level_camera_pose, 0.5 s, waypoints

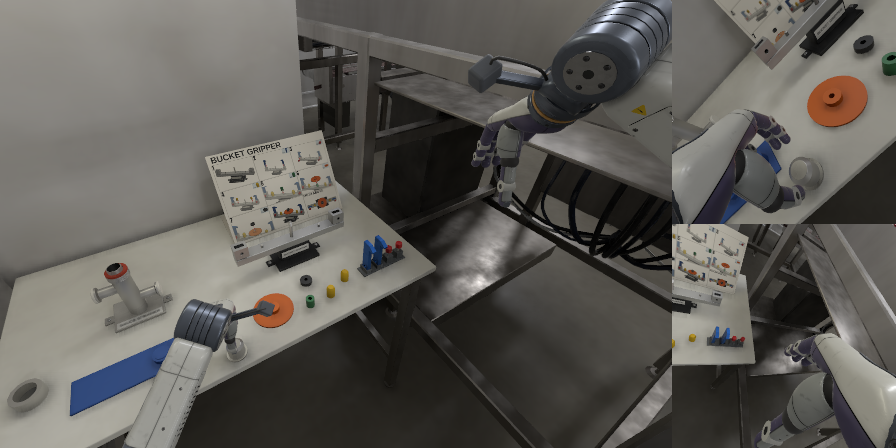R 243 250 432, 0 100 0, 6 0 100, 96, tips 15 -12 123, 21 106 124, 4 106 125, -13 107 122, -28 104 102. L -237 647 407, 0 100 0, 34 0 -94, 55, tips 15 -12 124, 24 -82 126, 6 -82 125, -10 -40 66, -21 -39 60. Base. Camera 1539, 0 62 78, 100 0 0
R561563358500600500506500600096t500500500i500500500m500500500r500500500l500500500 L441662352500600500534500406055t500500500i500500500m500500500r500500500l500500500 B500500500

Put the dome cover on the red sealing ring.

R561562358 L440673352500600499534499406055r500500499l501500499
